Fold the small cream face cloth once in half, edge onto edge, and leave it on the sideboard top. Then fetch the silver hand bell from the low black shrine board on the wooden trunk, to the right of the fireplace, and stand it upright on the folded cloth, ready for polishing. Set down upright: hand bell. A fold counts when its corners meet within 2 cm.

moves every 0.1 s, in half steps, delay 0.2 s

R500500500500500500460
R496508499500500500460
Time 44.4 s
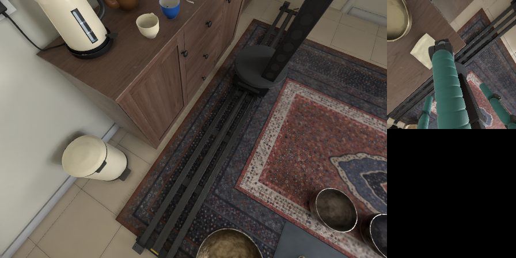C568 R590560613500600500551500586128e606469559

R490520496500498500460
R485530495500498500460
R483534495500498500460
R483536495500498500460
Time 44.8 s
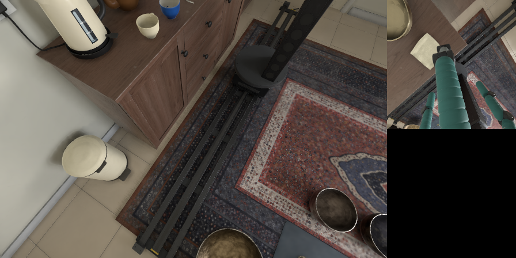C568 R589563613500600500551500586109e606469560

R483536495500498500460
R483536495500498500460
R482536497502498500460
R482536497502498500467
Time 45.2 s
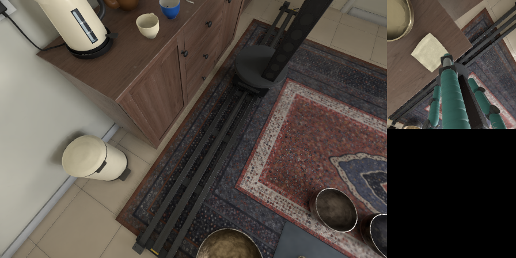C568 R585571612500600500549500587073e602470562

R482534497500498502500
R482534499500496502500
R482536497
R485532495
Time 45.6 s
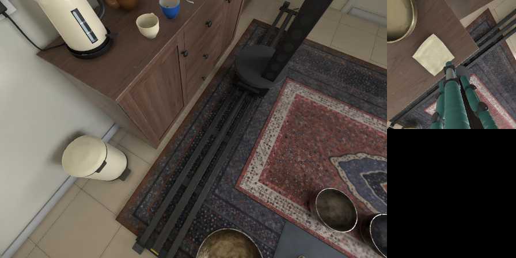C568 R581579611500600500548500588037e599471565

R487528496502498500500
R490518498
R496508499500500500500
R500500500
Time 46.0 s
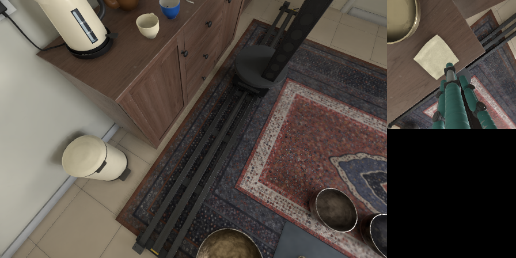C568 R578586610500600500546500589035e595473569

hold
hold
R499510504
R500524510
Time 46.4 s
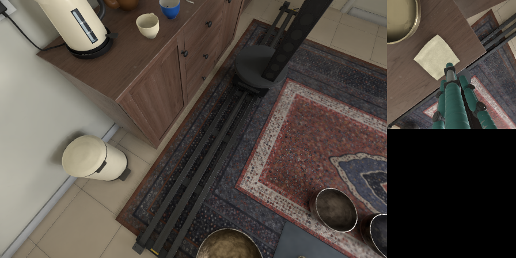C568 R578586610500600500546500589035e595474569

R499544518
R498564526
R495580530
R497588532
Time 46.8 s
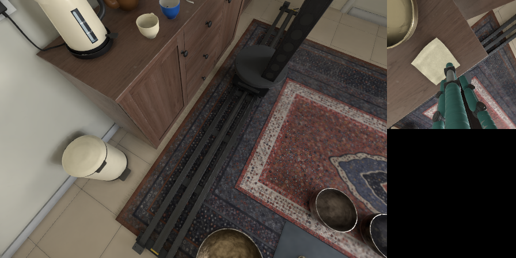C568 R577593613500600500546500589035e593476574

R498580526
R499566516
R500550510
R501532506
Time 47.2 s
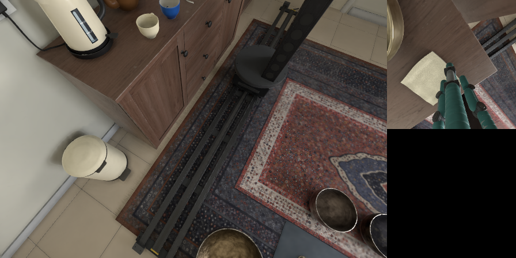C568 R577612619500600499546501589035e589487588

R500516502
hold
R500500498
hold
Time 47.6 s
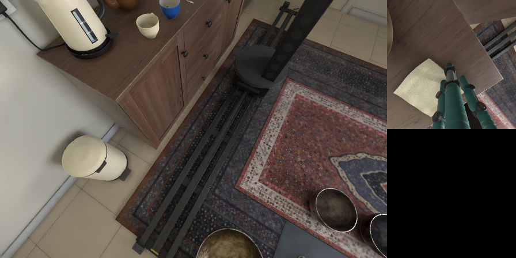C568 R577618620500600500546500589035e587493593

hold
hold
R500504500
R500506500
R500506502
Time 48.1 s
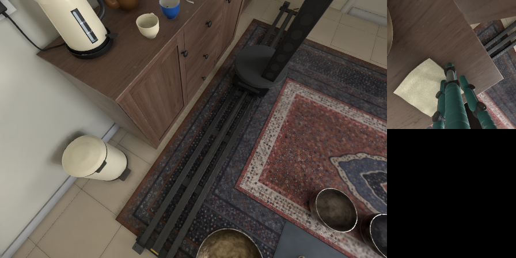C568 R577618620500600500546500589035e587492593

hold
R500504500
hold
hold
R500504500500502500465
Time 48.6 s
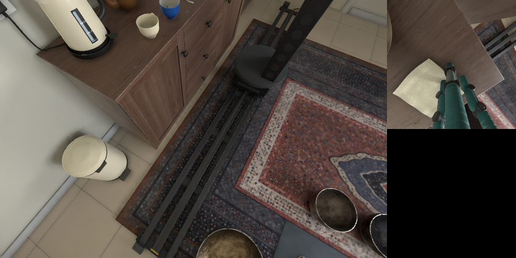C568 R577618620500600500546500589035e587493593

hold
hold
hold
R500504502
hold
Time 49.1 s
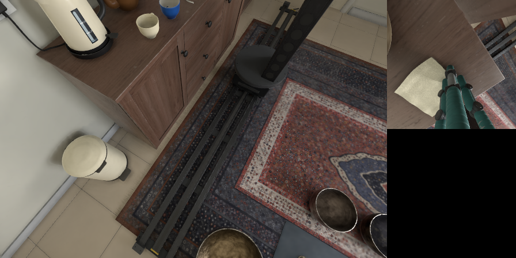C568 R577619620500600499547501588020e587493594

hold
R500504500
hold
R500504500
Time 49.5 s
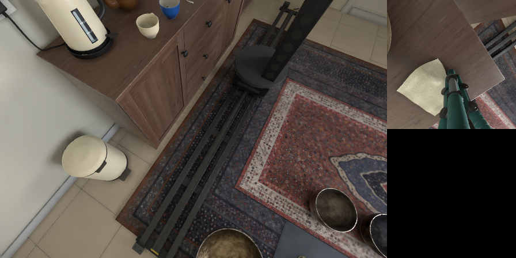C568 R577619620500600500547500588006e587493594

hold
R500506500
hold
hold
hold
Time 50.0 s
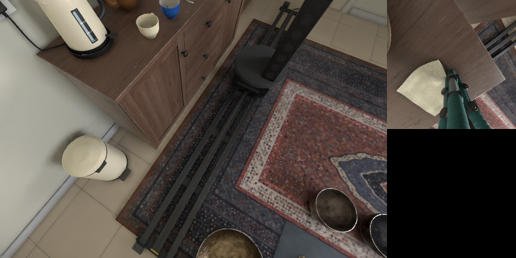C568 R577619620500600500547500588006e587493594

hold
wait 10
R495490493
R491478482
R485468471500502498500
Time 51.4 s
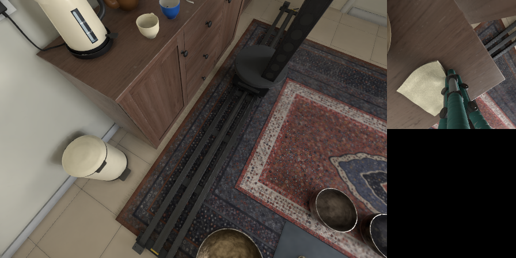C568 R577619620500600500547500588006e587493594

R482464462500504498500
R477468456500504500500
R474476453498504500500
R472492453498504500500
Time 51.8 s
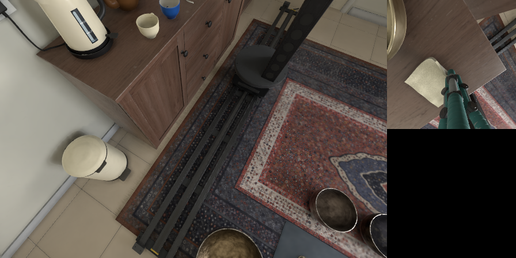C568 R574612614500600501548499588006e585488587

R474506453
R475518455500504500500
R476526459
R481528466498502500500
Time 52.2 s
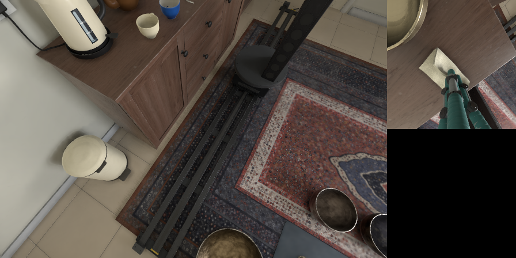C568 R568610604500600500551499586006e581484579

R486522475498502500500
R494512487
hold
hold
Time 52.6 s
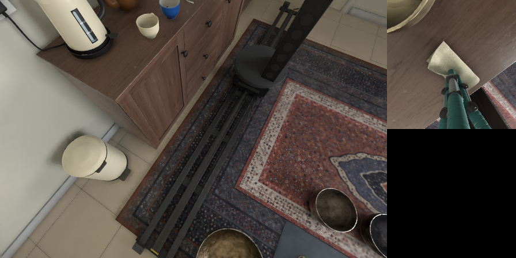C568 R564616596501600500552500585006e574487578

R500500500
R498500500
R495500493
R494500489
